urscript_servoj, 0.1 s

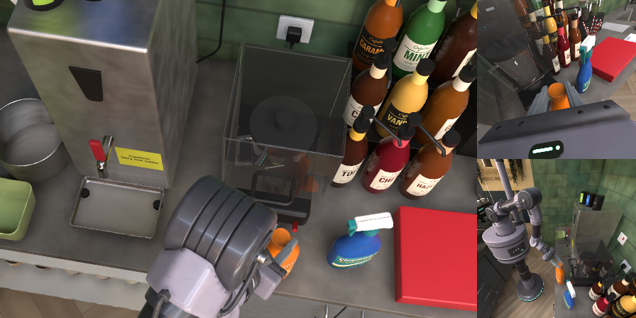R joints -22 62 129 29 -78 24, 509 167 250, 79 21 -57, 26 -97 0, 38. Torso joints 484. Camera 207 -32 1303, 29 33 -90, 81 -59 4
servoj([-0.3875, 1.0793, 2.2584, 0.5000, -1.3699, 0.4147])
rq_move(166)
set_torso([0.484])

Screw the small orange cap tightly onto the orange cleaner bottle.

servoj([-0.5055, 1.0841, 2.2209, 0.7405, -1.3103, 0.4421])
rq_move(189)
